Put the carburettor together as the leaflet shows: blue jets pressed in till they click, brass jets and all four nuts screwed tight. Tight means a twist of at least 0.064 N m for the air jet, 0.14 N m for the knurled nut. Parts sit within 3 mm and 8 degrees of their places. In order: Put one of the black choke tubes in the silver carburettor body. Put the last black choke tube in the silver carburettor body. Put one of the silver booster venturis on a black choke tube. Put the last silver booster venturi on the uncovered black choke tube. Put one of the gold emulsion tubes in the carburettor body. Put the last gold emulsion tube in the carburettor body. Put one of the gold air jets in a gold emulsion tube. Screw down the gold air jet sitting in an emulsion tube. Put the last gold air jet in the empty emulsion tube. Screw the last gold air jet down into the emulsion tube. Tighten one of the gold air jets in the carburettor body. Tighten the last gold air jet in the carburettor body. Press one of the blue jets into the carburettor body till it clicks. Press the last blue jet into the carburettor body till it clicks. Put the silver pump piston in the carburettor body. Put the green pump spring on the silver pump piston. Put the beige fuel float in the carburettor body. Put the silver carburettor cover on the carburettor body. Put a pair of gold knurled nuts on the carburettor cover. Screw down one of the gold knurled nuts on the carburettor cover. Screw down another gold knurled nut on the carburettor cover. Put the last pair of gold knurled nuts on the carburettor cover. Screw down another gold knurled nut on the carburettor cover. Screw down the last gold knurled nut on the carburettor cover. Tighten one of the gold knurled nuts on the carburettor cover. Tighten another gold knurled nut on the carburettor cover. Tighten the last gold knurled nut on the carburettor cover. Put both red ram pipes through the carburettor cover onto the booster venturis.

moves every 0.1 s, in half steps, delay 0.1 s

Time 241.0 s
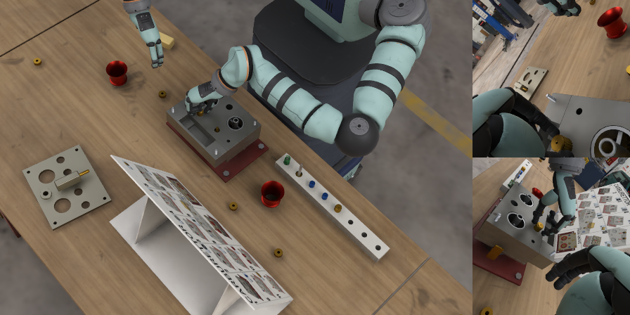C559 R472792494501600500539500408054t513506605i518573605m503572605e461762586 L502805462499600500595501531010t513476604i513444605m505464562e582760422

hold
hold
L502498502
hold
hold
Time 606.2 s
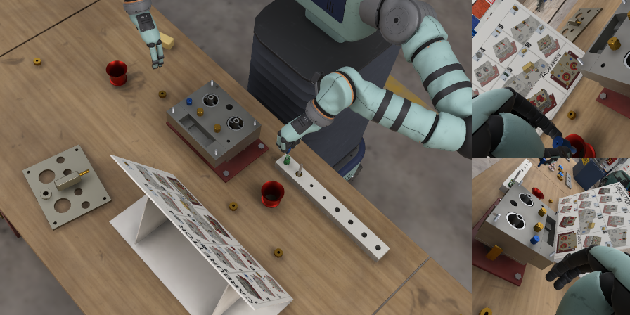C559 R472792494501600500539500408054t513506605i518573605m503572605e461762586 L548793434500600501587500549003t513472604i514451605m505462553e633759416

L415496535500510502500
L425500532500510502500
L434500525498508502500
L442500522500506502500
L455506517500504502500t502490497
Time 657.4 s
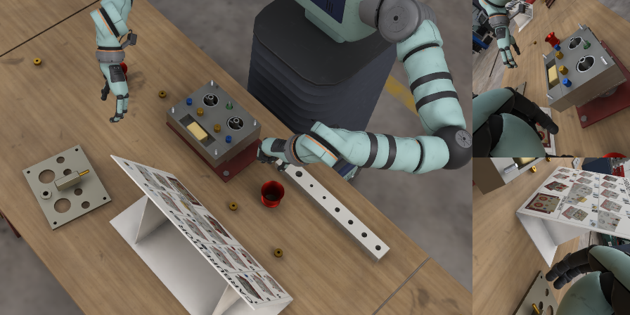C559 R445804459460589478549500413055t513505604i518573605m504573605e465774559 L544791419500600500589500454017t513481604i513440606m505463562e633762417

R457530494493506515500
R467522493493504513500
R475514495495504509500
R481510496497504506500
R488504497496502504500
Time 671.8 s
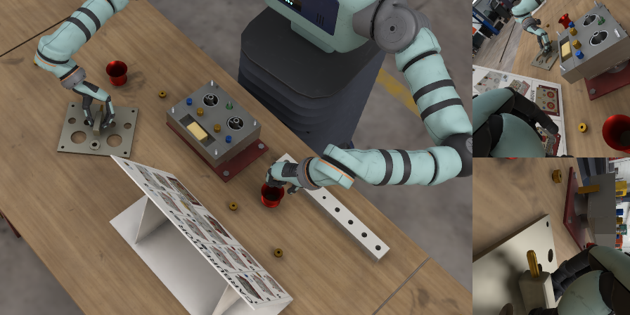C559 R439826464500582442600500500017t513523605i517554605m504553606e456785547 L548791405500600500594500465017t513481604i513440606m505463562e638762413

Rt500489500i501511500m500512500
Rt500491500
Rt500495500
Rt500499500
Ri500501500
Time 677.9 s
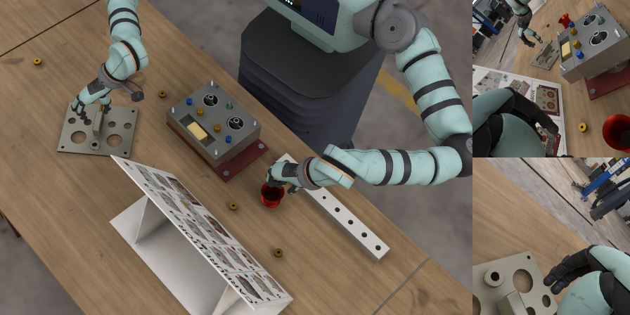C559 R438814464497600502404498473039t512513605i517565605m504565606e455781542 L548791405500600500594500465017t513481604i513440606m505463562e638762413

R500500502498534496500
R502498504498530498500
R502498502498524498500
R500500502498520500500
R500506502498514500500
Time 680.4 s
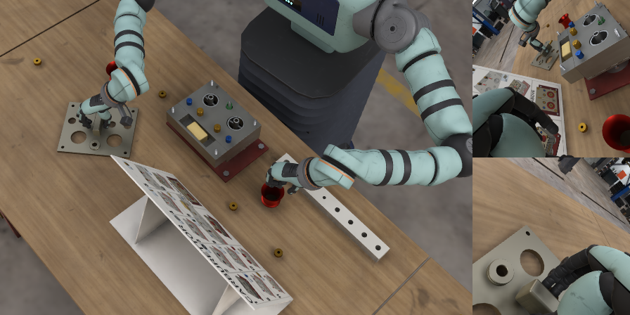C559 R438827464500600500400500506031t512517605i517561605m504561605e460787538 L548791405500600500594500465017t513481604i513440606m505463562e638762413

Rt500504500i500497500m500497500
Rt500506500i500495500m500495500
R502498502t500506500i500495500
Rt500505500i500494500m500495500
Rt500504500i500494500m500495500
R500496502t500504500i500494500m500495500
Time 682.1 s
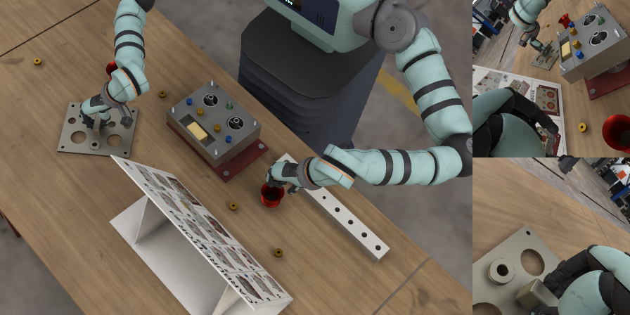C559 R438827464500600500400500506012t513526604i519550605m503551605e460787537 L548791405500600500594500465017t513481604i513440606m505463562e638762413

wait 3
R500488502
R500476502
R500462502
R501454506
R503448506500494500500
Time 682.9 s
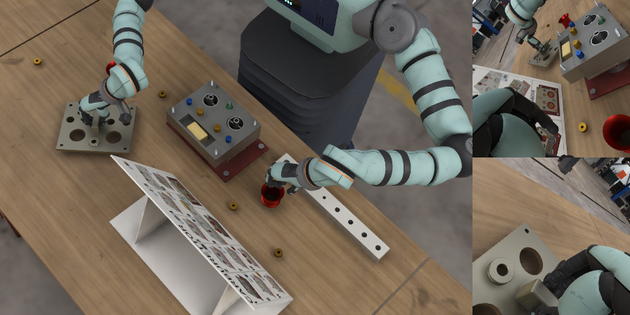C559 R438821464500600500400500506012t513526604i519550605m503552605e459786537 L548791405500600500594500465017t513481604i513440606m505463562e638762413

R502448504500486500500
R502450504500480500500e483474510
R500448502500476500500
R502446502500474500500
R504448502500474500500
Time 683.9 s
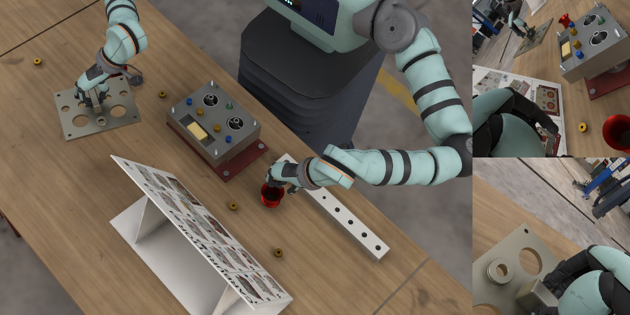C559 R440801464500600500407500463012t512526604i519550605m503552605e453777545 L548791405500600500594500465017t513481604i513440606m505463562e638762413

R512482501500476500500t504526489i498482492m501491496
R514482501500476500500
R514484503500476500500
R514484503500474498500
R516482500500474498500
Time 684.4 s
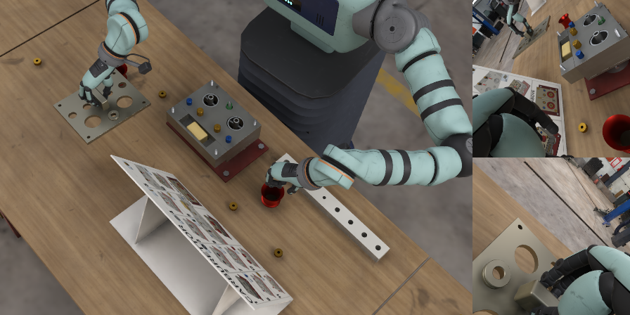C559 R443798464500600500419500442012t512526604i522549605m504552605e452776548 L548791405500600500594500465017t513481604i513440606m505463562e638762413

R516480500500476500500
R516480500500476500500t505526489i494483492
R516482500500474500500
R514484501500474500500
R514486501500476500500t506526489i500483493
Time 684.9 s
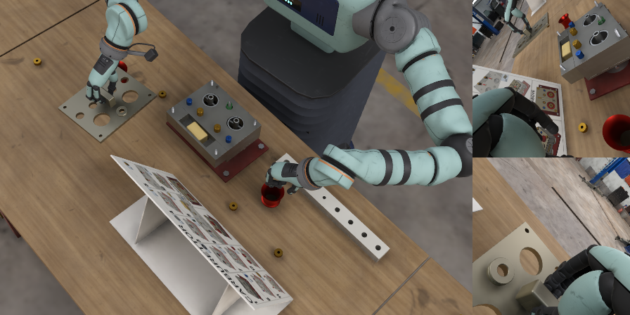C559 R447795463500600500435500424012t513526604i515550605m504550605e452775550 L548791405500600500594500465017t513481604i513440606m505463562e638762413

R514486503500476500500
R516486502500474500500
R516484502500474500500t501527488i497481491m500494497
R520484502500476498500
R524486500498476498500
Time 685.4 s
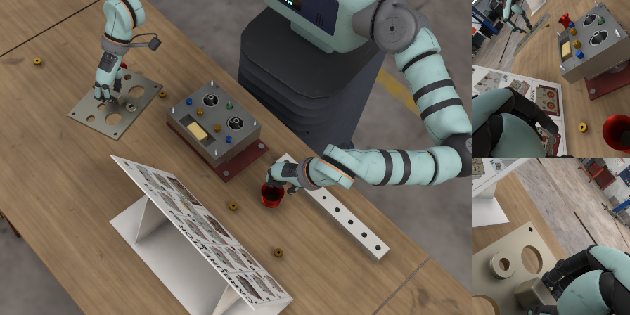C559 R451792463500600500455500411012t515525604i521550605m504550605e451775552 L548791405500600500594500465017t513481604i513440606m505463562e638762413

R532486499500474500500
R538488500500474500500
R542490502500476500500
R544492501500476500500
R546492499500474500500
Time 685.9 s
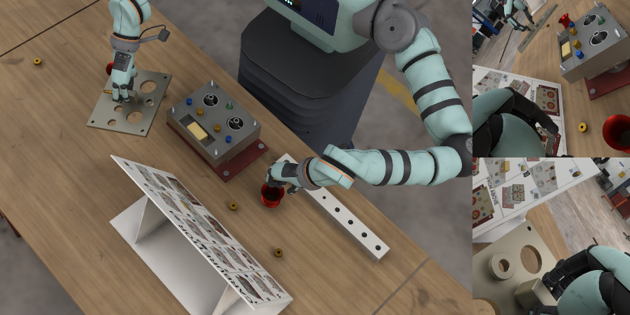C559 R462791462500600500478500403012t515525604i521550605m504551605e452776551 L548791405500600500594500465017t513481604i513440606m505463562e638762413

R546492499500474498500
R546492499500474498500
R544494501500476500500
R544494501500476500500e508514483
R546494501500474500500e508514481
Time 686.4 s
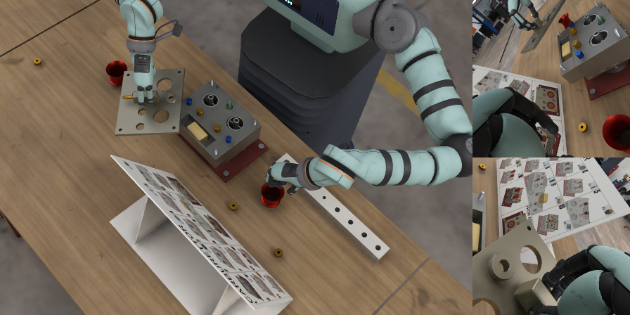C559 R474791461500600500502500400012t515525604i521550605m504551605e453778548 L548791405500600500594500465017t513481604i513440606m505463562e638762413

R544494499500474500500
R544496499500474498500
R544494501500476500500
R547492503500476500500
R546492501500474500500
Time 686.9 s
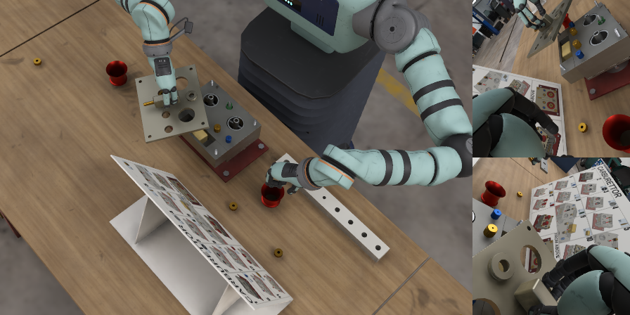C559 R486791461500600500526500403012t515525604i521550605m504551605e454780544 L548791405500600500594500465017t513481604i513440606m505463562e638762413

R542494498500474498500
R542494498500476498500
R542494500500476500500
R544492499500474500500
R542492500500476500500
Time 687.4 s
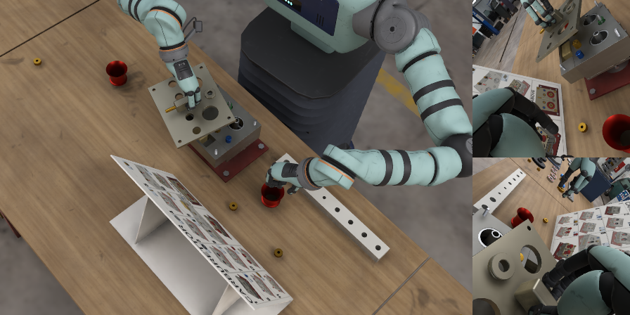C559 R498791460500600500548500412012t515525604i521550605m504551605e456780537 L548791405500600500594500465017t513481604i513440606m505463562e638762413

R536494500500478500500i496480491e516510476
R532494499500482500500e516512478
R528496501500486498500e510506483
R522498502500488498500t503526489i500482492e505504487
R520500502500488500500
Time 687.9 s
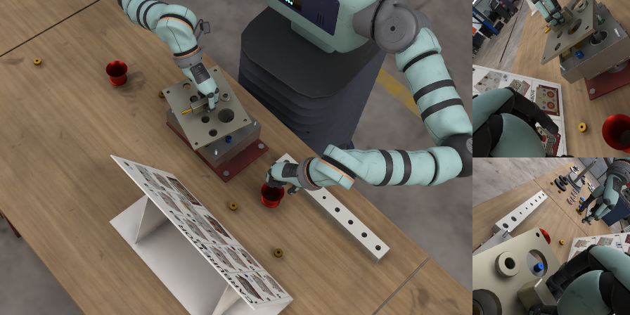C559 R506792459500600500562500422012t515526604i516551606m504550604e460782532 L548791405500600500594500465017t513481604i513440606m505463562e638762413

R520502502500490500500
R518502502500492500500t500526489i498481491
R514500503498492500500
R508496503498494500500
R504496504i501482492
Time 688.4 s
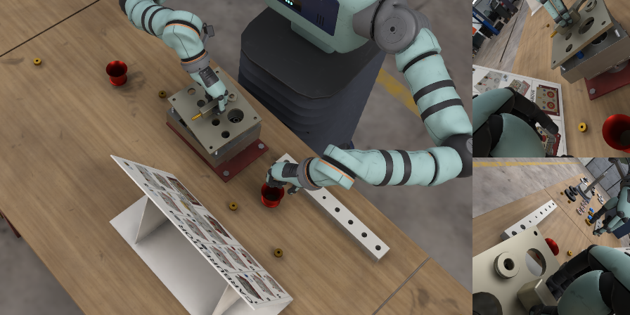C559 R511794459500600500568500427012t514526604i515551605m504550604e461784530 L548791405500600500594500465017t513481604i513440606m505463562e638762413

hold
R502494504
hold
hold
R500494502498498500500 L499496508
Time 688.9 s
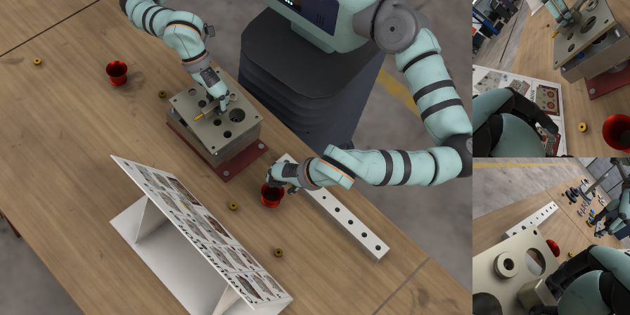C559 R511794459500600500568500427012t514526604i517551605m504550604e461784530 L548791405500600500594500465017t513481604i513440606m505463562e638762413

R500492502498496502500 L495498515500502500500
R500492504496496504500 L492498521500506500500
R498492504494496505500 L491500525500506500500
R500492504494496503500 L485502530500506500500
R500492504494496503500 L481502530500508500500
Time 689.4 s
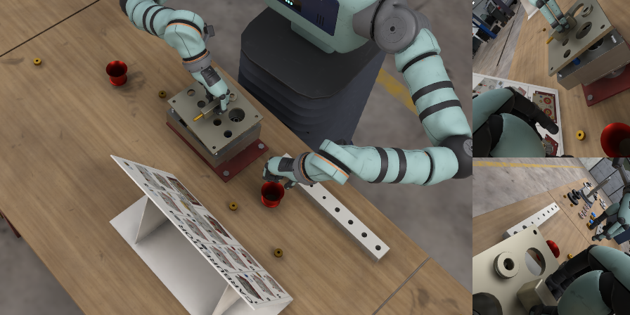C559 R511793459497600496571499430012t514526604i517551605m504550604e461784530 L546792410500600500592500461017t513481604i513440606m505463562e636763412

R500494504494496505500 L481500532500508500500
R500496504494496505500t500526489i500481492 L483502532500508500500
R500496504494496505500 L485500530500508502500
R500496504494496505500 L489498525500506502500
R502496504494496505500 L492498521500504500500
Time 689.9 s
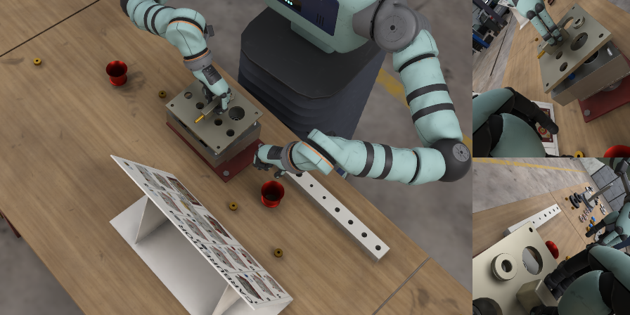C559 R510794459493599491574499432012t511526604i519550605m504552605e462785531 L541793417500600500589500454017t513481604i513440606m505463562e631765411

R502494504494496503500 L496498517500504500500
R500494504494496503500t505526489 L495498515500504500500
R500496504494496503500 L495498513
L497498508500502500500
L499498508
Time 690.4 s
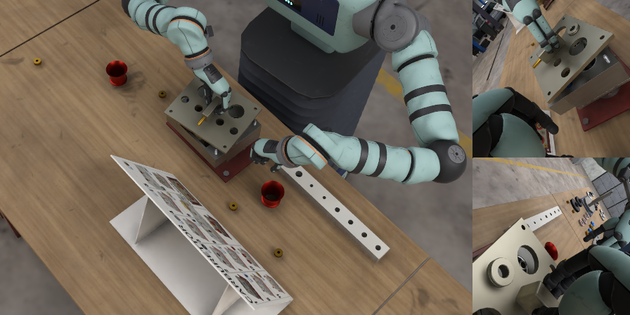C559 R511794459492599486576497435012t511526604i519550605m504552605e462787532 L540794420500600500587500452017t513481604i513440606m505463562e629766411

R500492502500500502500
L500496504
Rt506526489i498482491
hold
hold
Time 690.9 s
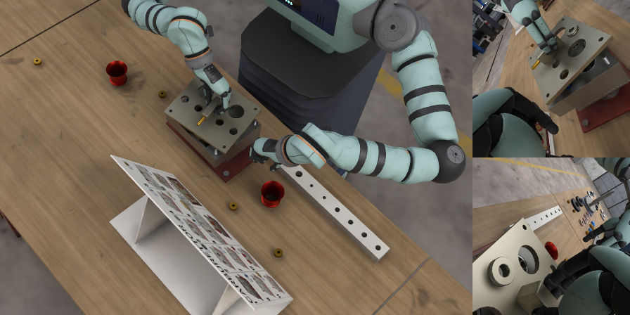C559 R510794459491599487576498435012t511526604i516550605m504551605e462786532 L540794421500600500587500451017t513481604i513440606m505463562e629766411

Ri501483493
L500496504
R502494504
Ri498481491m500494498
hold
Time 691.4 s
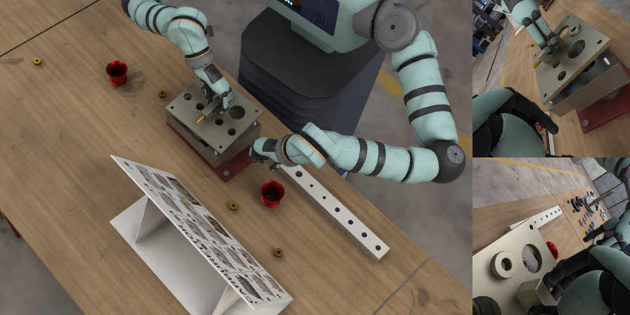C559 R511794459491599487576498435012t514526604i519550605m504551605e462786532 L540794421500600500587500451017t513481604i513440606m505463562e629766411

hold
R500494502498500500500t502526489i501482493
R500494504498502500500
R502494504498504500500
R502496504498504502500t500527489i496480491
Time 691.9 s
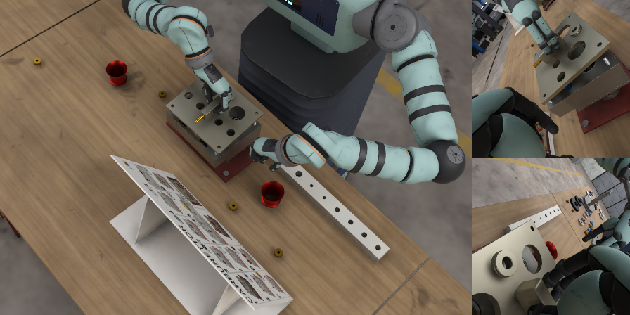C559 R511794459491599486575497434012t514526604i522549605m504552606e462787532 L540794421500600500587500451017t513481604i513440606m505463562e629766411

R500496504498504502500
R500494504498504500500t503526489m500491496
R500494502498504500500i498482492
R500494502498504502500
R500494502496504502500
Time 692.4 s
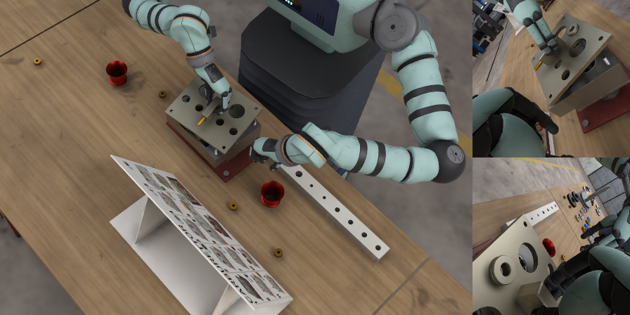C559 R511794459489598485572497431013t511526604i518549605m504552606e462787533 L540794421500600500587500451017t513481604i513440606m505463562e629766411

R500494502496504502500t506526489i499483492
R500494502498504500500
R502494502e506508499
hold
hold
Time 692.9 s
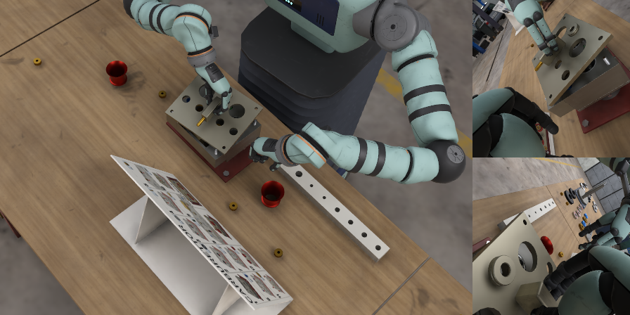C559 R511794459488598483571496430013t511525604i518549605m504552606e463789533 L540794421500600500587500451017t513481604i513440606m505463562e629766411

hold
hold
R500490502
R500486504
R500486504t507527488m500490495
R500488504
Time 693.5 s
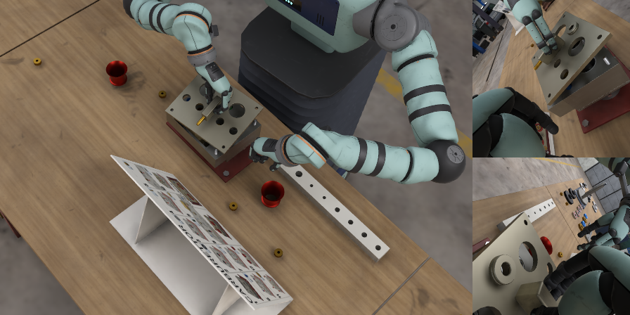C559 R510793459488598483571497429013t512526604i518549605m504552606e463788533 L540794421500600500587500451017t513481604i513440606m505463562e629766411

R498490504504502498500
R498492504506502495500
R500492502507502493500t501526488i499481491m500494497
R500490502509504493500
R498490502509504493500t500526489i500482492
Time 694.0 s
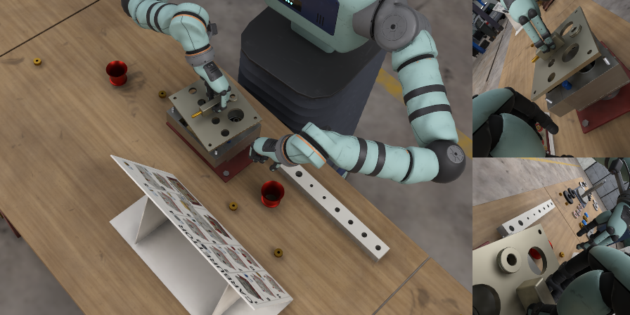C559 R510793459492599489569498428011t516526604i513551605m503549604e462785532 L540794421500600500587500451017t513481604i513440606m505463562e629766411

R500492502507502491500i504484494
R500494502507502493500t497525490i504483493m501495498
R498492502508502495500i502481492
R498492504506502495500
R500492502504502496500
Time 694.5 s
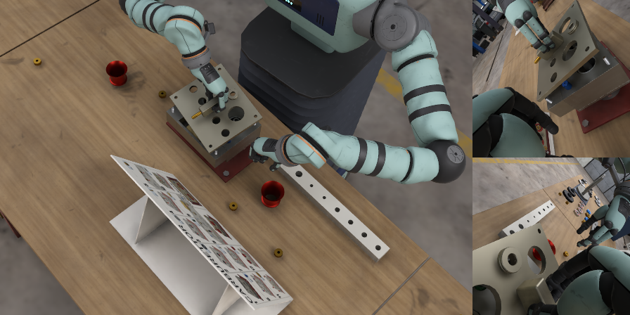C559 R510792459498600497567498426012t514526604i513551605m504550605e461783531 L540794421500600500587500451017t513481604i513440606m505463562e629766411

Rt500525489i504483493
hold
R500494504
Rt499525489i500481492
hold
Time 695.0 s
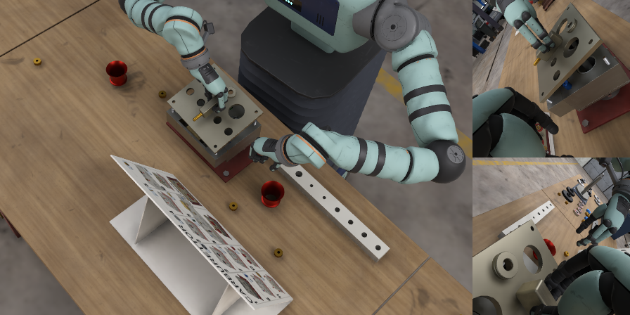C559 R510792459500600497567498426012t512526604i518551605m504552605e461783531 L540794421500600500587500451017t513481604i513440606m505463562e629766411

hold
hold
R502496502
R502496500498498502500
R500496502496498504500
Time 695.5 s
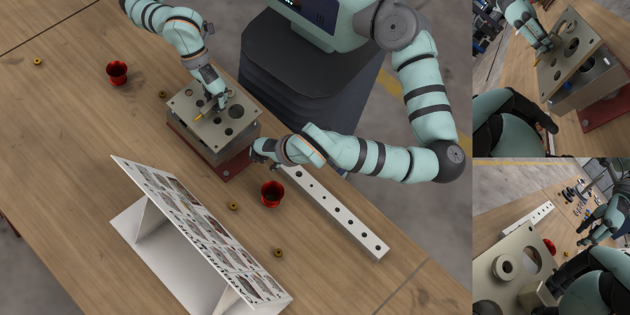C559 R510793459499600497568498426012t511526604i516551605m504552605e461784531 L540794421500600500587500451017t513481604i513440606m505463562e629766411

R500496502496498504500
R500498502496498504500
R502498504496498504500
R502496504496498502500
R502496502496498502500t503525489
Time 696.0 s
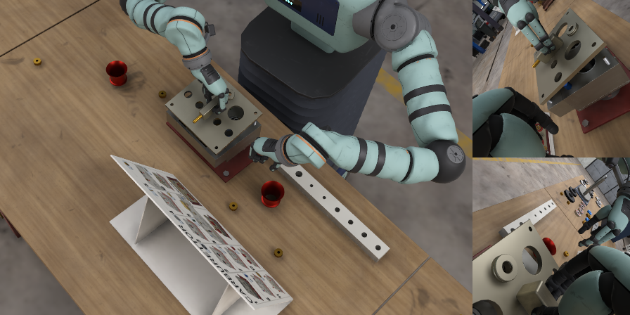C559 R510793459496600493569498428012t511526604i516551605m504551605e461785531 L540794421500600500587500451017t513481604i513440606m505463562e629766411

R502496502496500504500
R502496504496500504500
R500496504496498504500
R500496502
R500496502498498504500
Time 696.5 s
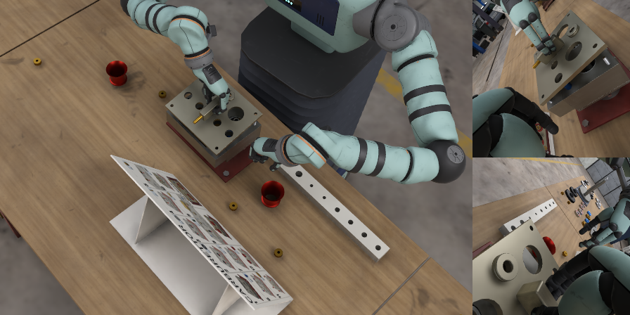C559 R510794458492599490570499428012t511526604i516551605m504551605e462785532 L540794421500600500587500451017t513481604i513440606m505463562e629766411

R502496502496498504500
R502496504
R502496504 L500496504
R500494504498500502500
Re506508497
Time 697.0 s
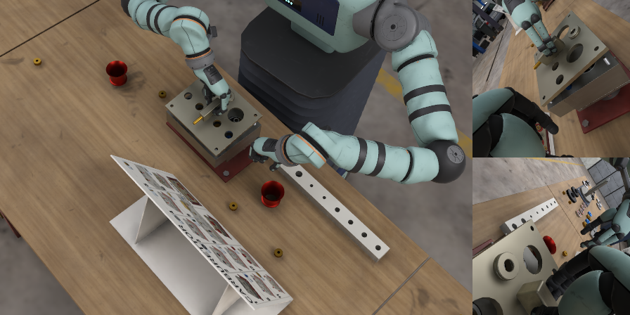C559 R510794458490599489570499429012t512526604i516551605m504551605e462786532 L540794421500600500587500451017t513481604i513440606m505463562e629766411

hold
R502494502
hold
hold
hold
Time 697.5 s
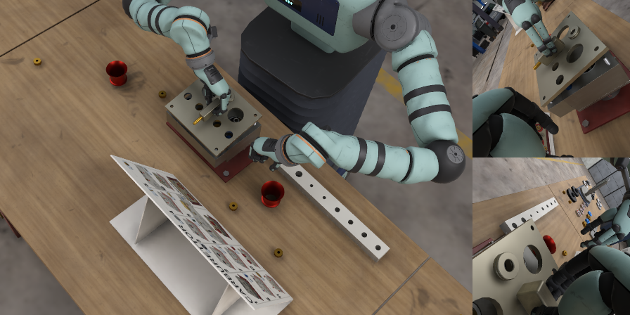C559 R510795458490599488570499429012t512526604i516551605m504551605e463787531 L539794421500600500587500451017t513481604i513440606m505463562e629766411

R500494504
R500496504
R502496504498500500500
hold
R502494504498502500500
hold
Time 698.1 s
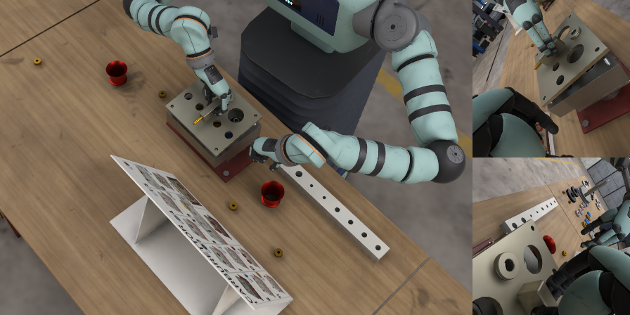C559 R510795458490599487570498429012t512526604i516551605m504551605e463788532 L539794421500600500587500451017t513481604i513440606m505463562e629766411

Rt504525489m500492496
R502496504
R502496504498502500500
hold
R502494504
